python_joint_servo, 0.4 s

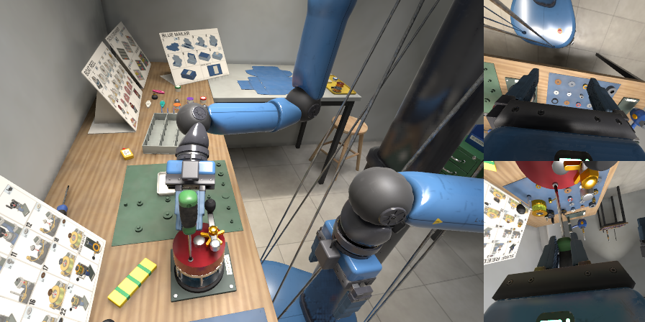R joints -18 -6 105 52 -75 -68, 402 68 231, 10 83 -55, -99 12 0, 26. L joints -10 -47 141 0 -94 10, 159 201 192, 0 0 -100, 0 100 0, 94. Torso joints 845. Base. Camera 407 399 645, -22 -76 -61, -97 21 9
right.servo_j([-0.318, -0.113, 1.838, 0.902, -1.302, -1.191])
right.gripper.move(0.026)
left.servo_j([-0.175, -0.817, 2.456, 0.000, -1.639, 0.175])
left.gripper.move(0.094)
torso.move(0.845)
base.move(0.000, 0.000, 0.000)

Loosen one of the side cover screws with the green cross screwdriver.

right.servo_j([-0.292, -0.051, 1.767, 0.946, -1.413, -1.288])
right.gripper.move(0.000)
left.servo_j([-0.168, -0.813, 2.455, 0.000, -1.643, 0.168])
